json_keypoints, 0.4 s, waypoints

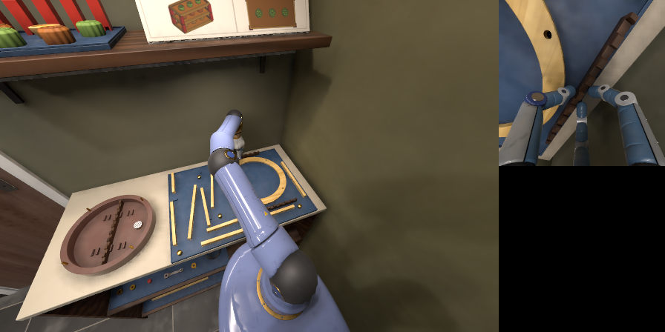R 688 -38 880, 5 0 -100, 100 1 5, 23, tips 0 -20 146, 17 10 146, -17 10 147. Base. Camera 16 124 1530, 65 -23 -73, -33 -94 0
{"arm": {"points": [682.2, -38.2, 999.9, 666.4, -38.3, 879.0, 709.4, -37.9, 881.1], "thumb": [0.0, -19.8, 146.5], "index": [16.7, 10.2, 146.1], "middle": [-16.7, 9.6, 146.6]}, "base": [0.0, 0.0, 0.000]}

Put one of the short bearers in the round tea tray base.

{"arm": {"points": [682.2, -38.7, 997.0, 665.9, -38.7, 876.1, 710.4, -38.3, 878.3], "index": [16.9, 10.5, 146.3], "middle": [-16.9, 9.6, 146.7]}, "base": [0.1, -0.2, 0.000]}
